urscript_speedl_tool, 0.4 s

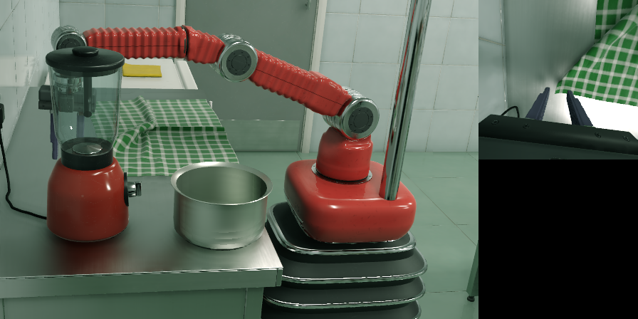R -377 642 1521, -4 100 -1, 99 4 13, 44. Camera 693, 3 38 92, 100 -7 0

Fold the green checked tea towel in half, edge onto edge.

speedl(in_tool([0.141, 0.006, -0.077, 0.11, 0.02, -0.46]), a=5)
rq_move(179)
